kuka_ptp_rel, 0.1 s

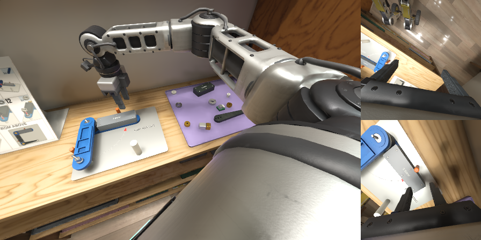R joints 92 28 -95 79 -88 87 4, 520 -136 106, 1 0 -100, 73 -68 0, 44. L joints 3 126 27 112 135 -99 34, 300 310 354, 0 0 -100, 0 100 0, 110. Torso joints 366. Base. Head -42 50. Camera 97 -52 434, 48 -43 -77, -67 -74 0

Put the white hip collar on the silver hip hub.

R: PTP_REL {A1 -0.45, A2 3.16, A3 0.02, A4 0.40, A5 -0.44, A6 -0.25, A7 -13.30}
